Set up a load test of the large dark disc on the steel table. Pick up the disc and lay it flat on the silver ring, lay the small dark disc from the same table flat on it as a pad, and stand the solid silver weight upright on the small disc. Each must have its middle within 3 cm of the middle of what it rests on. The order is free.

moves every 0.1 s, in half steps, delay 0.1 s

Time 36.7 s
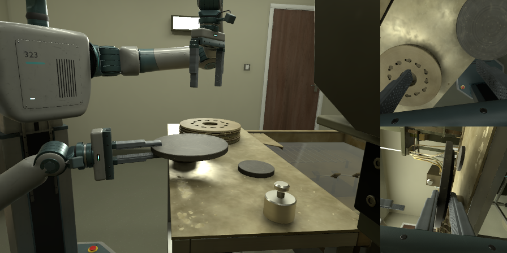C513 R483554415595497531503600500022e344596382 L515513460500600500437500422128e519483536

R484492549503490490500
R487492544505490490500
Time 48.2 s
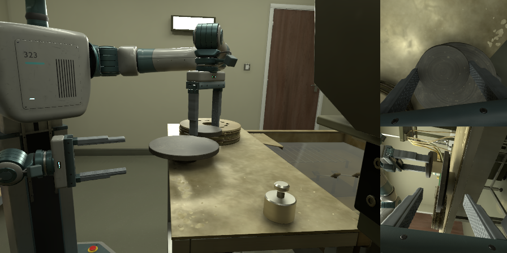C513 R457559414592500540500600500081e318586367 L512545430501600500438500422099e523487514

L443512524
L450516519
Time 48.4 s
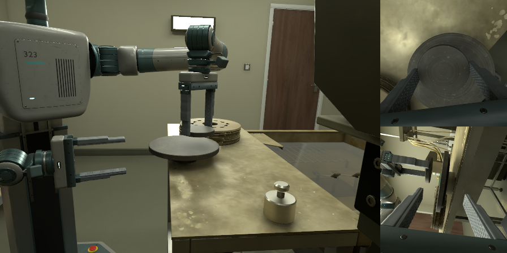C513 R457560414592500540500600500081e318586367 L507546432501600500438500422099e523487515

L455522517
L467526515
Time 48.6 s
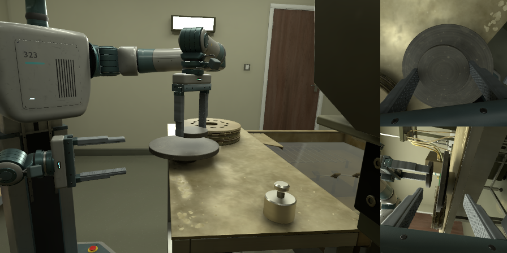C513 R457559414592500540500600500081e318587367 L502548434500600500437500422099e523487516

L476528511
L486528508
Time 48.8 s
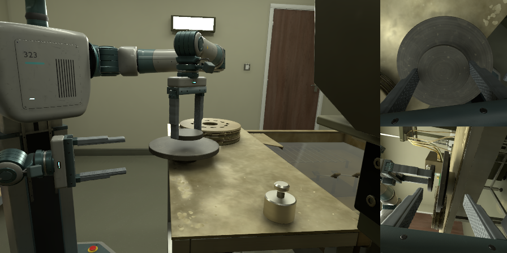C513 R457559414592500540500600500081e318587367 L499550435500600500437500422099e523489516

L491526504
L496518501
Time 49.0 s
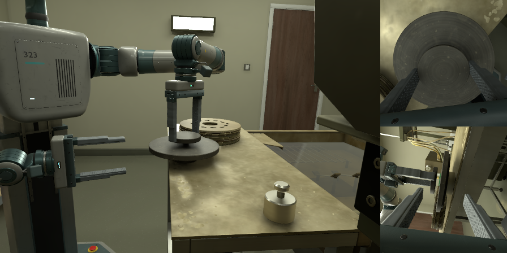C513 R457559414592500540500600500081e318587367 L498553436500600500437500422099e523490517

L498510501
L498504501
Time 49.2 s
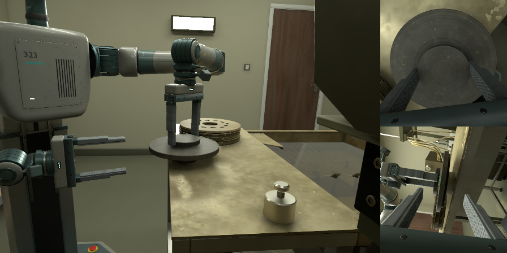C513 R457559414592500540500600500081e318587367 L498555436500600500438500422099e523492517

hold
hold
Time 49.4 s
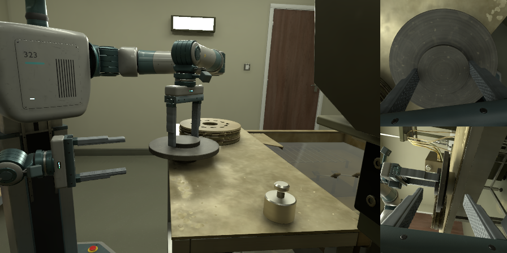C513 R457559414592500540500600500081e318587367 L498556436500600500437500422099e523492517

hold
L498498501500500500519
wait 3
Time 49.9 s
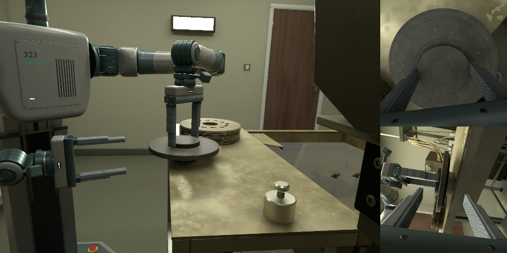C513 R457559414592500540500600500081e318587367 L498556436500600500437500422099e523492517

hold
hold
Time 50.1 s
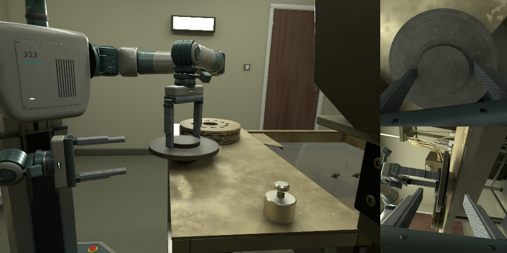C513 R457559414592500540500600500081e318587367 L498556436500600500437500422118e523492517

L498494501
L498486501
L496478501
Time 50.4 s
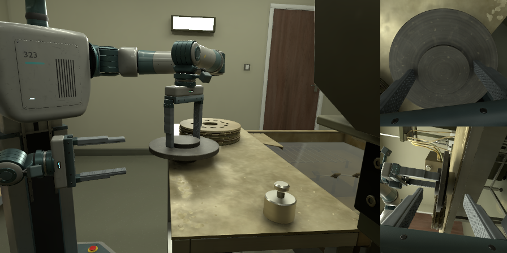C513 R457559414592500540500600500081e318587367 L498556436500600500437500422118e523492517

L496470501
L498468501
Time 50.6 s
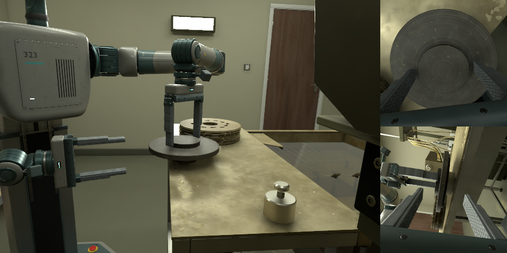C513 R457559414592500540500600500081e318587367 L498554436500600500438500422118e523491517

L498470501
L498478501
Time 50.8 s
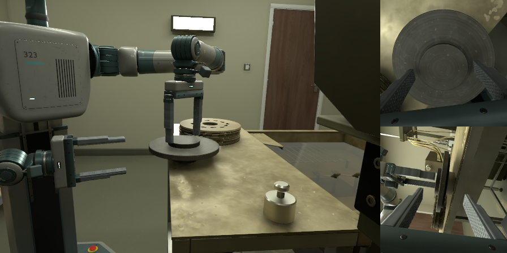C513 R457559414592500540500600500081e318587367 L498552436500600500437500422118e523490517

L498486501
hold
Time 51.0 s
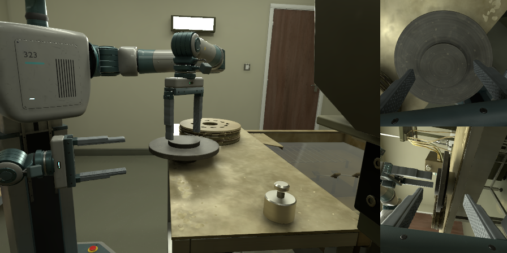C513 R457559414592500540500600500081e318587367 L498550436500600500437500422118e523489517

hold
hold
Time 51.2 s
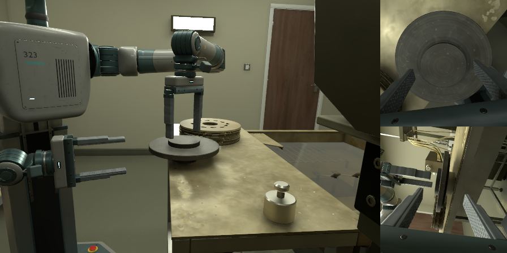C513 R457559414592500540500600500081e318587367 L498549436500600500437500422118e523489517

L502494495499500498500
L507490489
L511486479497502497500
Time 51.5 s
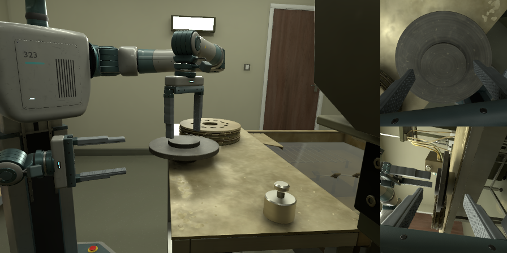C513 R457559414592500540500600500081e318587367 L498549436500600500437500422118e523489517

L517482470497502497500
L523478459496504495500
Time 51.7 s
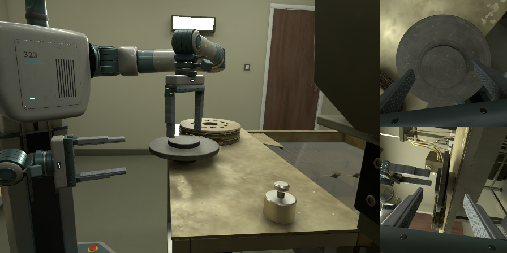C513 R457559414592500540500600500081e318587367 L499548435501600500437500422118e523488516

L528476451495504493497
L535476440493504492500
